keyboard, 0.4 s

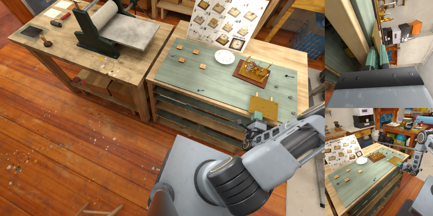R 519 709 305, 38 0 92, 2 -100 -1, 9. Base. Camera 729, 0 90 44, 100 0 0

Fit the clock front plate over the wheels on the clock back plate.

> f1 x9
